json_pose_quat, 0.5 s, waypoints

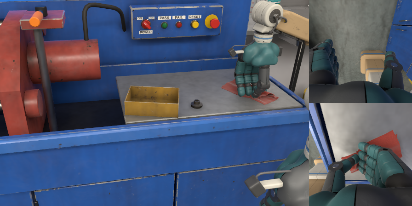R 420 -376 28, 0 -1 -100, 0 -100 1, 0, tips 0 -16 180, 43 4 183, 14 4 183, -14 4 183, -43 4 183. L 660 242 47, 0 0 -100, 0 -100 0, 156, tips 0 97 180, 43 -93 183, 14 -93 183, -14 -93 183, -43 -93 183. Camera 968 536 495, -18 -87 -46, -98 20 1
{"right": {"position": [0.420, -0.376, 0.028], "rotation": [0.004, 1.000, 0.001, -0.001], "gripper": 0.000, "thumb": [0.000, -0.016, 0.180], "index": [0.043, 0.004, 0.183], "middle": [0.014, 0.004, 0.183], "ring": [-0.014, 0.004, 0.183], "little": [-0.043, 0.004, 0.183]}, "left": {"position": [0.660, 0.242, 0.047], "rotation": [0.002, -1.000, 0.000, 0.001], "gripper": 0.156, "thumb": [0.000, 0.097, 0.180], "index": [0.043, -0.093, 0.183], "middle": [0.014, -0.093, 0.183], "ring": [-0.014, -0.093, 0.183], "little": [-0.043, -0.093, 0.183]}}

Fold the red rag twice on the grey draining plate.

{"right": {"position": [0.419, -0.376, 0.046], "rotation": [0.003, 1.000, 0.002, 0.003], "thumb": [0.000, 0.003, 0.171], "index": [0.043, -0.004, 0.179], "middle": [0.014, -0.004, 0.179], "ring": [-0.014, -0.004, 0.179], "little": [-0.043, -0.004, 0.179]}, "left": {"position": [0.660, 0.241, 0.047]}}
